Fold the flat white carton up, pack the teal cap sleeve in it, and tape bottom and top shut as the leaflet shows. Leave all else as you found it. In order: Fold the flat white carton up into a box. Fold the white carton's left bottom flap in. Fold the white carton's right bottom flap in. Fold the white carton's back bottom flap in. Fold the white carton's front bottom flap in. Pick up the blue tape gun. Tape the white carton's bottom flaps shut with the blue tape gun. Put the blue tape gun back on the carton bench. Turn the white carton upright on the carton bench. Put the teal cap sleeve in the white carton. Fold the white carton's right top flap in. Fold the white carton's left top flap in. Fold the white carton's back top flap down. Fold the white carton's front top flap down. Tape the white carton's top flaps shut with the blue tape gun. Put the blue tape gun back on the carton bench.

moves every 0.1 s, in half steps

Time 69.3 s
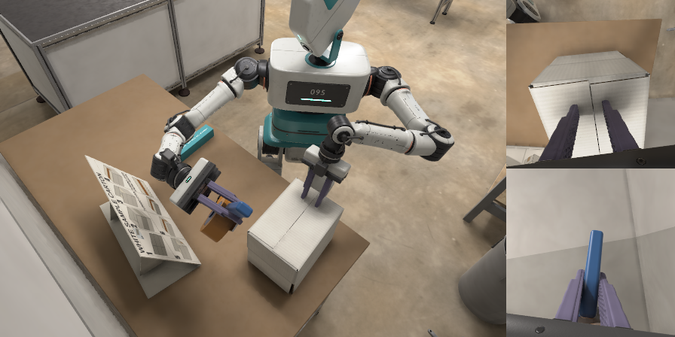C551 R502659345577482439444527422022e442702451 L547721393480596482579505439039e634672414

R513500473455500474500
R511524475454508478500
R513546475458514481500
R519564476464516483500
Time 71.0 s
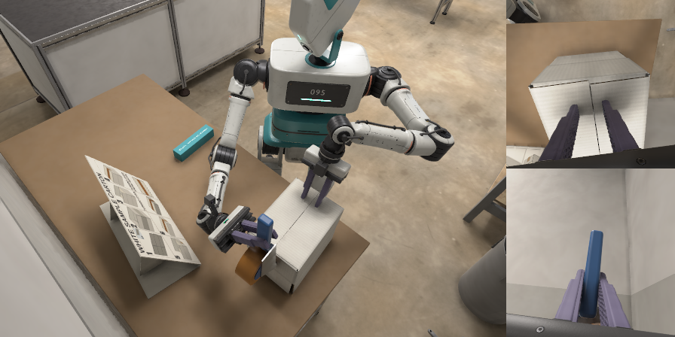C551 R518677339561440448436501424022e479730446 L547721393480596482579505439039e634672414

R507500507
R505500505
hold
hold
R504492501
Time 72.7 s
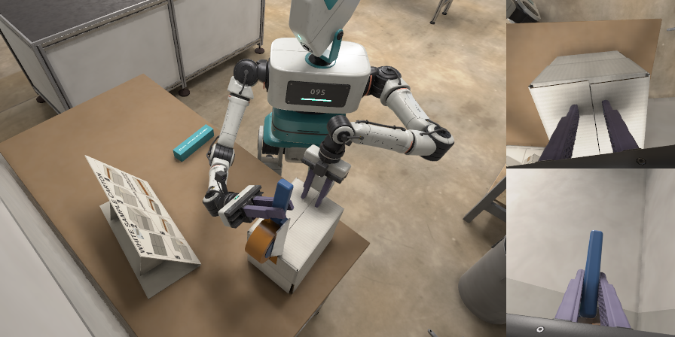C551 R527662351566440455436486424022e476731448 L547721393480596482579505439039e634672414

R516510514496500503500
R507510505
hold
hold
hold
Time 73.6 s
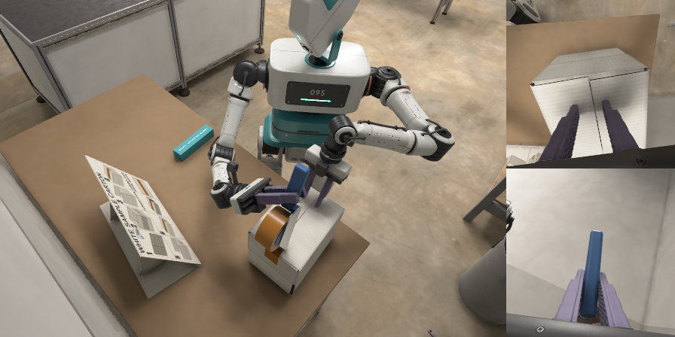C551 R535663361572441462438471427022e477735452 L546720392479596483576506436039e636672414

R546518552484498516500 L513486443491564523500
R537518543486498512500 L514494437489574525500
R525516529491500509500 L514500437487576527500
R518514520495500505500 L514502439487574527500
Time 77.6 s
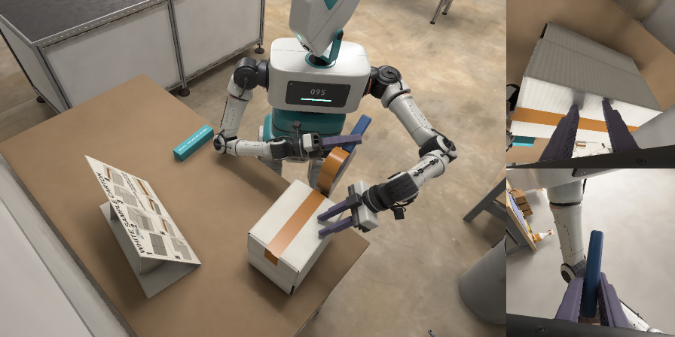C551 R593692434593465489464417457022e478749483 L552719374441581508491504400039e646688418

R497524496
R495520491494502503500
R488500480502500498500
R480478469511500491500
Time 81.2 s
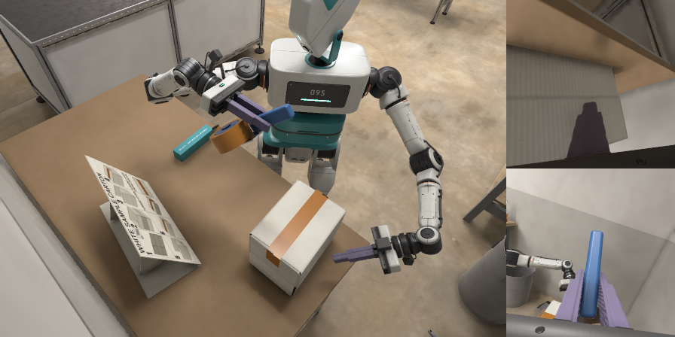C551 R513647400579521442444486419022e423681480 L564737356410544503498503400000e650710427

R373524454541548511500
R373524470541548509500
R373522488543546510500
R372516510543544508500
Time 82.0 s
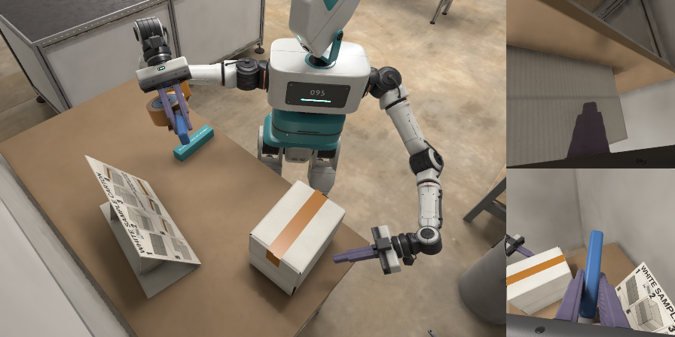C551 R459654403530561427405515474022e422673490 L564738356410544503498503400000e650710427

R393534563503542494500
R399536568499542494500e520490662
R407532567499538494500e530498627
R442520541501522496500e522500567
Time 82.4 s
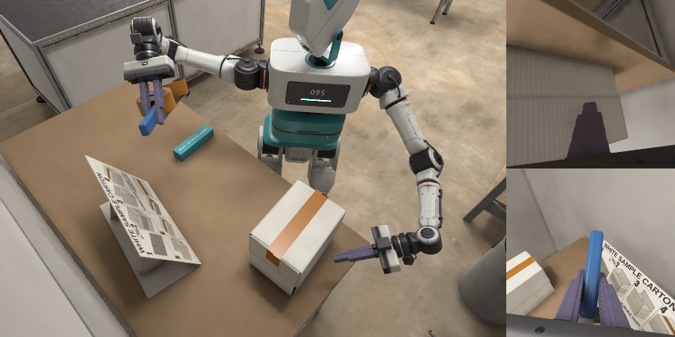C551 R438661416510558419402520502022e425672523 L564737356410544503498503400000e650710427

hold
R500500500
hold
hold
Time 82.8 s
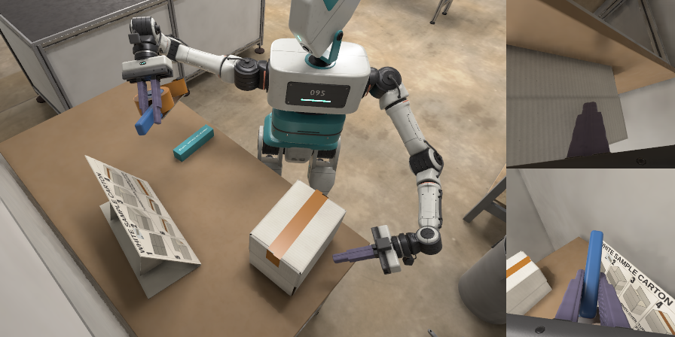C551 R437662416510558419402520503022e426671526 L564737356410544503498503400000e650710427

R500500502504502501500
R477508519502510498500
R435520550501526494500
R406532573501538492500
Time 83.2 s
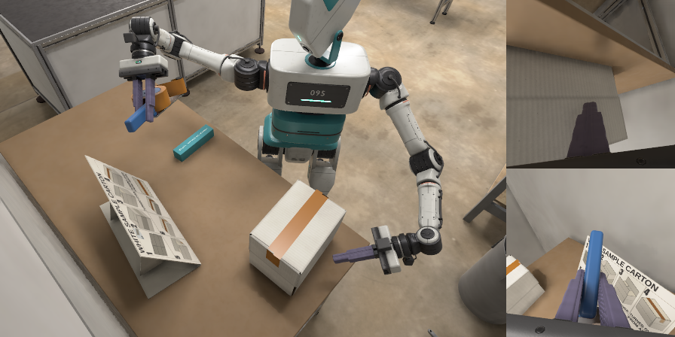C551 R428665422500558418404523516022e430672533 L564737356410544503498503400000e650710427

R402542576505542491500e543510574
R405554569509542491500e539504557
R404564560513544492500e534496547
R402574560517548490500e526486532
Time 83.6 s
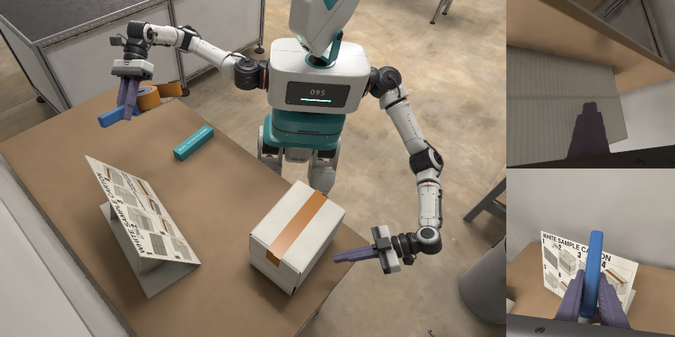C551 R406678435478562425416528547022e439673547 L564737356410544503498503400000e650710427

R403578562519548490500
R409582563521548493500
R417586564521548493500
R425590565523550493500
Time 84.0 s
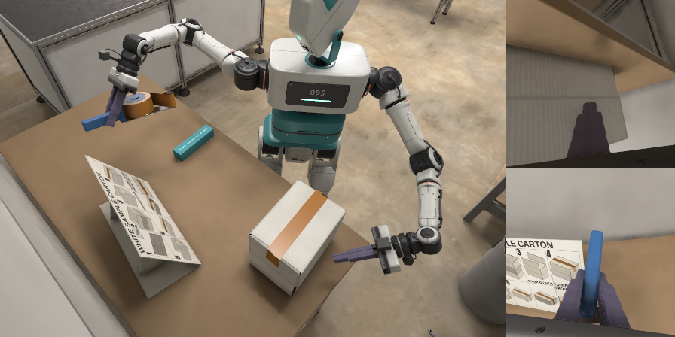C551 R385697448459573446441524577022e443668552 L564737356410544503498503400000e650710427

R431594564525550493500e493472489
R431594566525550493500
R429590566523550493500
R431588568523550495500
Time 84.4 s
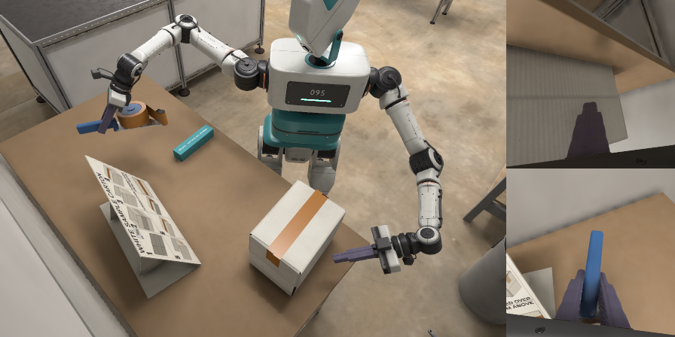C551 R369718462447582477475511596022e440663548 L564737356410544503498503400000e650710427

R433590568521552497500
R433588568518552500500e462506449
R433584568516550500500
R434582562514546500500
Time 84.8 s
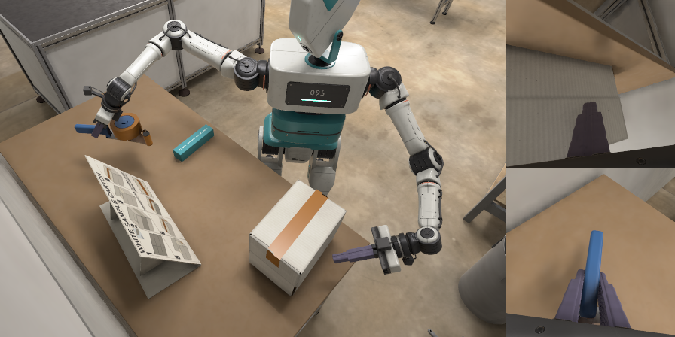C551 R354735475443582505509500600022e433663537 L564738356410544503498503400000e650710427

R430584556510544501500
R432584546503540504500
R437582536501534504500
R455574524502524502500
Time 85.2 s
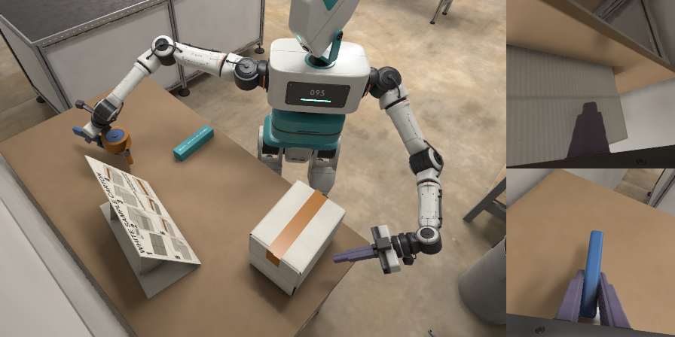C551 R336757487446579527541497591022e425669521 L564737356410545503498503400000e650710427

R476566511500514500500
R494552503
R500540498
R502526496500500498500
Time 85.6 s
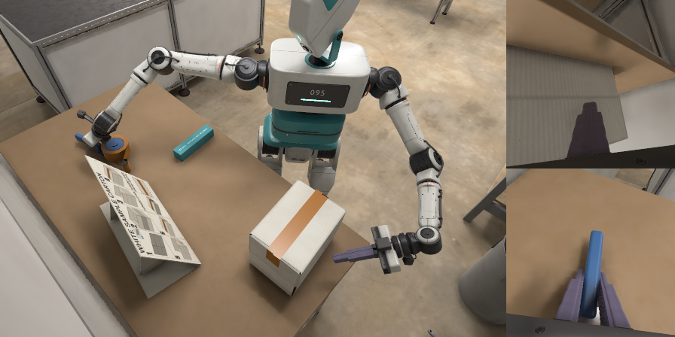C551 R333767488446579529545498589022e422674511 L564737356410544503498503400000e650710427

hold
hold
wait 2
R499502504500502500540
R499502508498502498540
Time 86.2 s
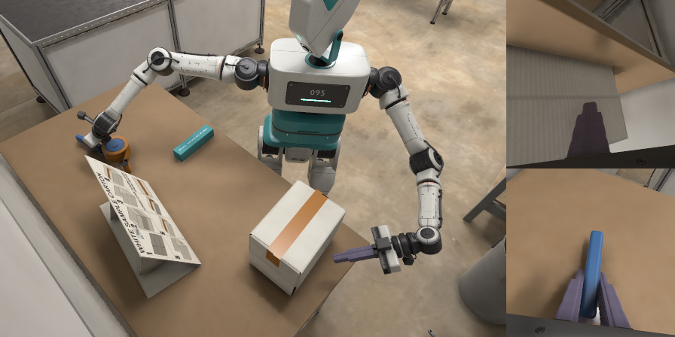C551 R334768488447580529545498589022e422674511 L564737356410544503498503400000e650710427

R501502508500500498540
R502494502500500500540
R509464495500500500540
R517434492500500500528
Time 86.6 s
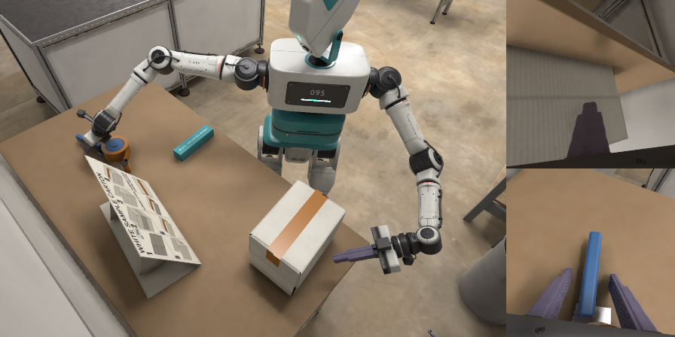C551 R334765488448580529545497589062e423673513 L564738356410544503498503400000e650710427

R530426490498500498500e514480550
R542432485495500493500e516488552
R567446480492502487500e518482549
R590458475488502480500e520484549
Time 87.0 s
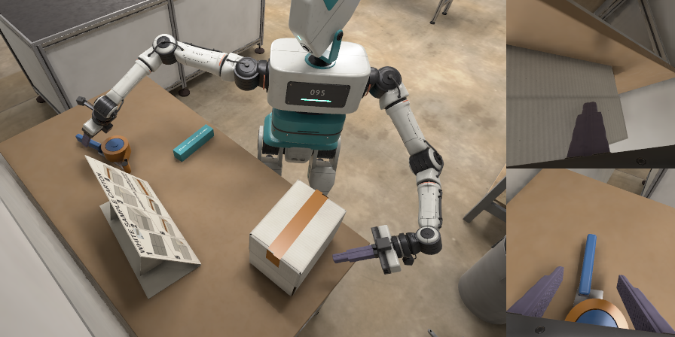C551 R345750485452584526546499589090e426668524 L564738356410544503498503400000e650710427

R607468469485502476500
R618476463483502474500
R620482457483504472500
R619486453482504469500
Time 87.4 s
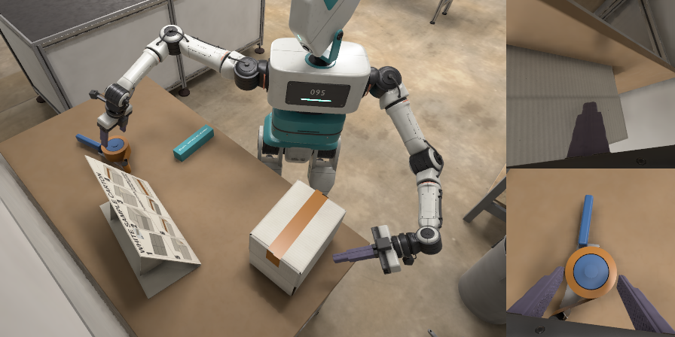C551 R369744477468593516547501588090e430666533 L564737356410544503498503400000e650710427

R619492451482502469500e510508519
R620494447482502469500e506516515
R616496444482502469500
R616496442482504469500
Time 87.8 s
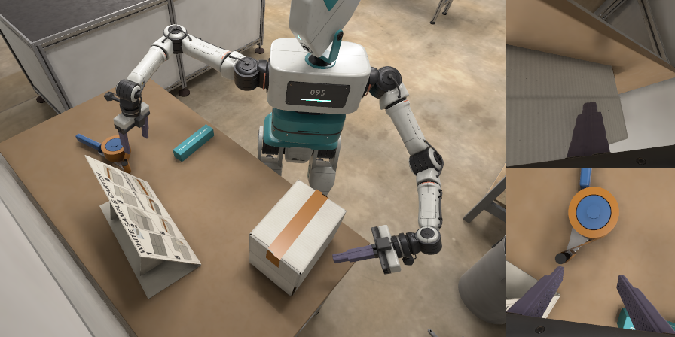C551 R395741466488599503549503587090e432667537 L564737356410544503498503400000e650710427

R618496440482504469500
R620496441482502469500e500514502
R619496438480502469500e498520500
R615496434480502469500e495522495
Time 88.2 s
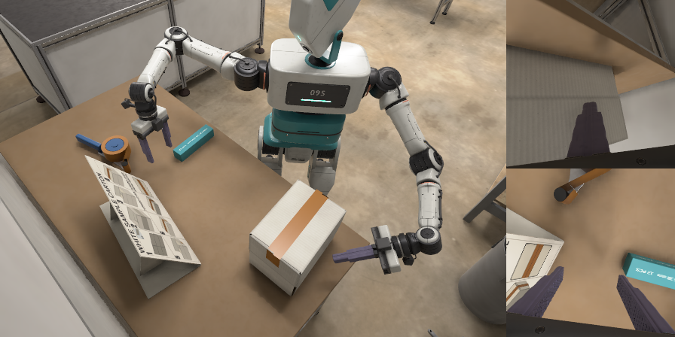C551 R421740453509599489551504586090e432670538 L564737356410544503498503400000e650710427

R615494434480502469500
R617494436480502467500
R617492434480502467500
R615494432480502469500e488516480
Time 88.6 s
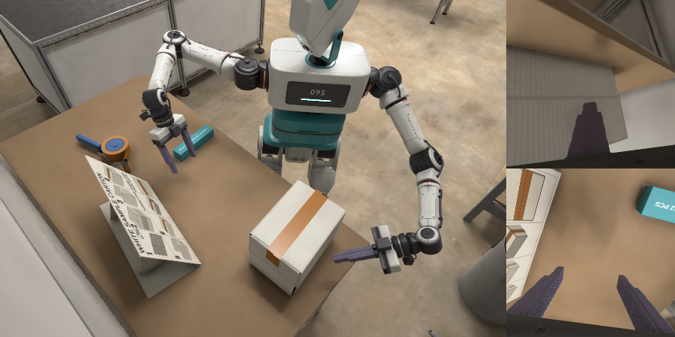C551 R446738439531592475553505584090e431672535 L564737356410544503498503400000e650710427

R614494430480504469500e487518478
R612494430480504467500e484516470
R610492429480502467500e481512461
R608490427478502467500e479508455
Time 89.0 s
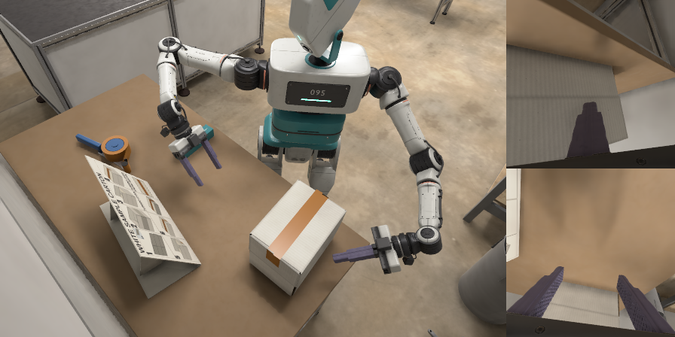C551 R467736426548580464556504583090e427676528 L564737356410544503498503400000e650710427

R606490425478504467500e479506447
R604492427478504467500e480508435
R604494425478504467500 Le502496498
R598494426478504467500
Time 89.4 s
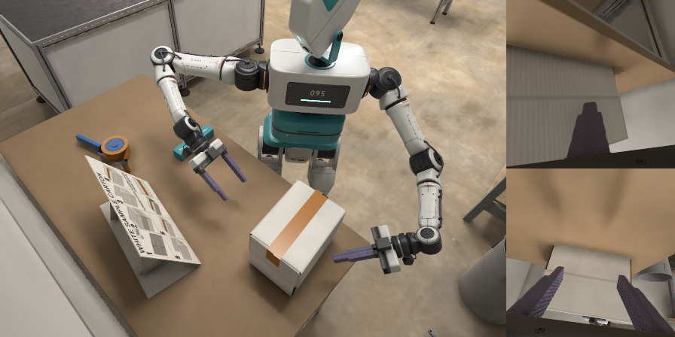C551 R493734408566557450559503581090e423677513 L564737356410544503498503400000e650710427

R574496443483502474500
R549500462488502482500
R538500471490504487500
R538500473490502487500
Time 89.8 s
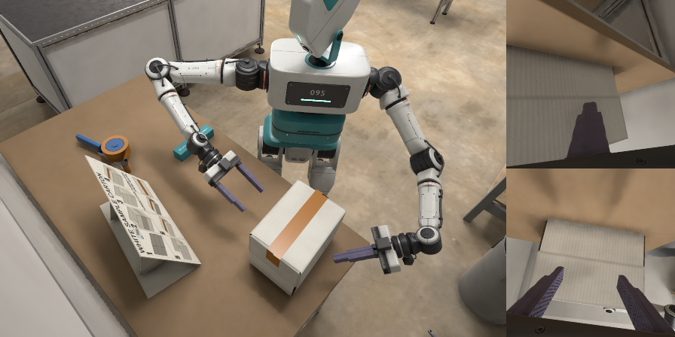C551 R507733399573541444560502580090e421679499 L564737356410544503498503400000e650710427

R536502472491502489500
R521502480495502493500
R507500495
R500498500
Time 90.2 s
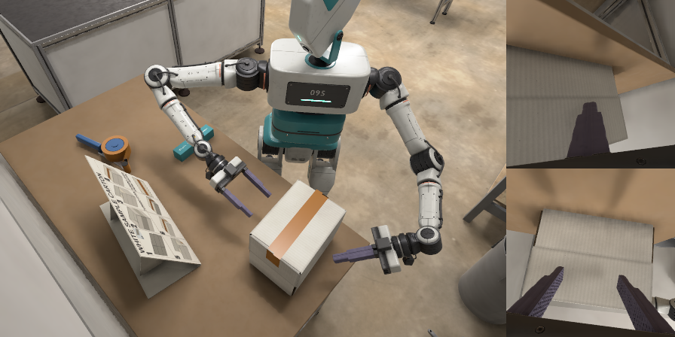C551 R511733395574534442561501579090e421680493 L564738356410544503498503400000e650710427

hold
hold
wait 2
R502498502
hold
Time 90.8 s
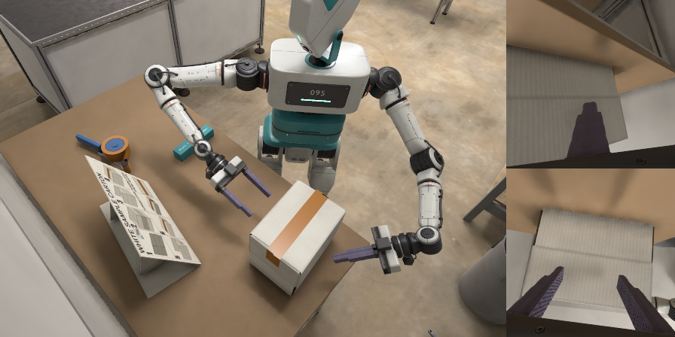C551 R512733395574534442561501579090e421680493 L564737356410544503498503400000e650710427

R500500502
hold
hold
R518508486 L478500517
R534514472 L460500533
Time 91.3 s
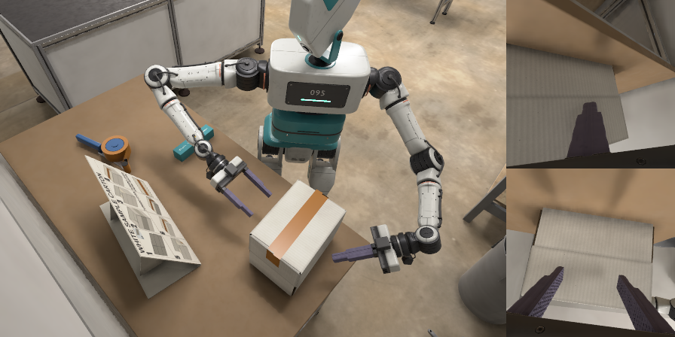C551 R513733394574534442561502579090e422681491 L562737358410544503498503400000e650710427

R536510470 L461502533
R527502477 L473500523502500502500
R518498486 L482502516
R511498491 L487500508
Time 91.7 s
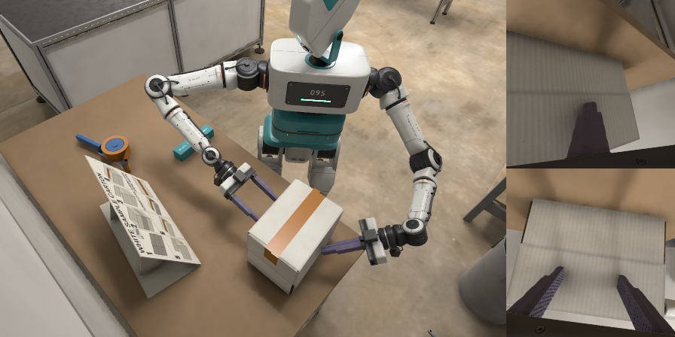C551 R519734389574534442561501579090e423684483 L555738363410544503499503400000e652713430

R505492495 L493492507
R502480496 L495482507500502500500
R502464498491502505500 L495464507
R502454498482502514500 L493452507e507476491
